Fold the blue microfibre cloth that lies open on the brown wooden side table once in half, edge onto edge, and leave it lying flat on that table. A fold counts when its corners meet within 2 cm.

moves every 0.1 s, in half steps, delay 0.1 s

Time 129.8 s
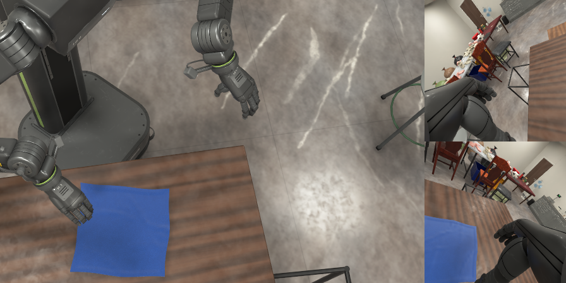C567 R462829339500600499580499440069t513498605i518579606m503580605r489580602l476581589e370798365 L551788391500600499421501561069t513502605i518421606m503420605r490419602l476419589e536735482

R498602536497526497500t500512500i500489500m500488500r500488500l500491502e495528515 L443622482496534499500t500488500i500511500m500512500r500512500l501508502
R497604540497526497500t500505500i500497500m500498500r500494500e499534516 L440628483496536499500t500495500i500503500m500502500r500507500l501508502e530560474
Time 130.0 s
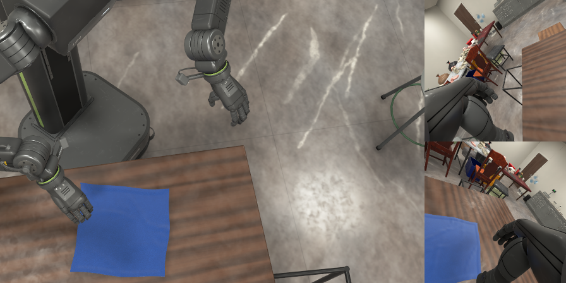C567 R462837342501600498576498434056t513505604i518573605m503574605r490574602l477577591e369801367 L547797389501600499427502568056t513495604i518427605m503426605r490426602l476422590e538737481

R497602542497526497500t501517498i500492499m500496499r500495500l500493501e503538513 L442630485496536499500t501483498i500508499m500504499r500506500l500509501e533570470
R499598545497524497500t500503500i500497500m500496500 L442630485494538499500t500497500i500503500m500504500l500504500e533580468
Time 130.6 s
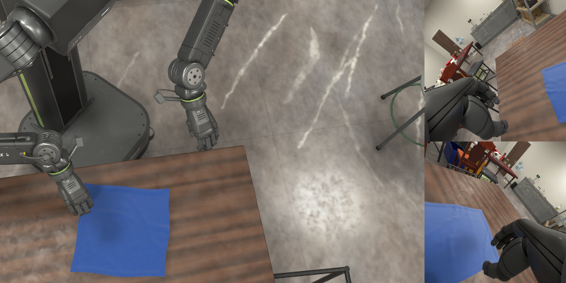C567 R461862352502600495559495420023t513525603i518559604m503563605r490567602l477567592e370809369 L533830384502600495452505587023t513475603i518441604m503437604r490434602l477432592e545755473

R498578559497522497500 L452634486496536499500i500493501
R499572563497522497500 L453636488494536499500
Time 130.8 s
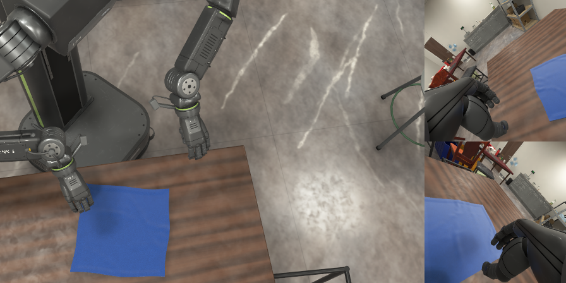C567 R461868356503600494554494416035t513517604i518565605m503565605r490566602l477567592e371815371 L529841383501600495461505592035t512483604i518435605m503435605r490434602l477432592e547765471

R498566565497520497500e508564547 L455636488494536499500e500624482
R499560569497520497500e511584582 L457636489495538497500e493628486
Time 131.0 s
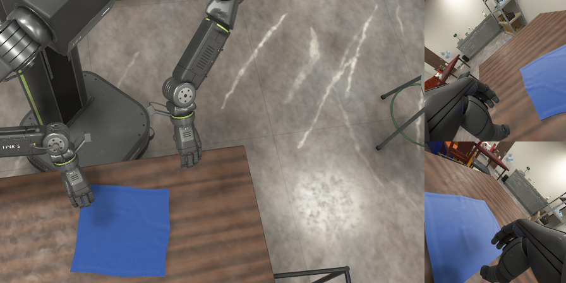C567 R461874361503600493548492413039t513514604i518566605m503565605r490566602l477567592e372822376 L525852381501600493470507595039t512486604i518434605m503435605r490434602l477432592e548774469

R499556571498520498500e509588610 L462636488495538497500e485636493
R499548573498520498500e509592641 L467634491495536497500e478632497
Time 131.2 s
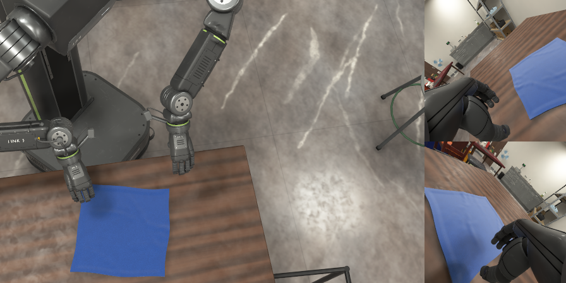C567 R461880366503600491543491410040t513513604i518566605m503565605r490566602l477567592e373828381 L522863380501600492481508598040t512487604i518434605m503435605r490434602l477432592e547784467

R497540571498518498500e510574645 L471624492494532499500e471622500
R497530561498516500500e510552625 L477604495496526499500e471600500
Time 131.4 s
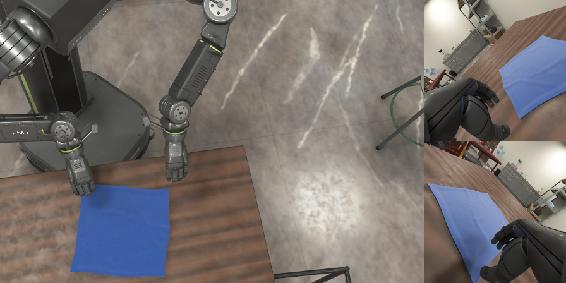C567 R461884372504600491538490408040t513513604i518566605m503565605r490566602l477567592e374836392 L519874379500600491491509599040t512487604i518434605m503435605r490434602l477432592e546795467

R498520547498512500500e510532594 L484578497497520497500e475578503
R498512530e506516557 L492548498e483548503
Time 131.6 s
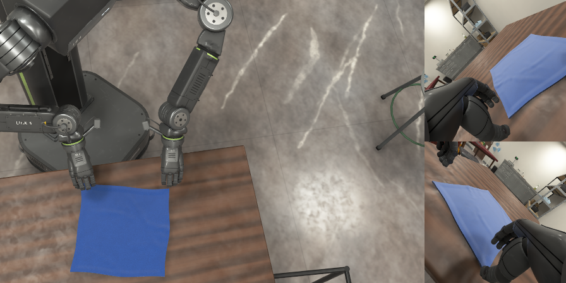C567 R461886376504599490534490406040t513513604i518566605m503565605r490566602l477567592e375841403 L517883378499599490499510599040t512487604i518434605m503435605r490434602l477432592e543804467

Le491526502
hold
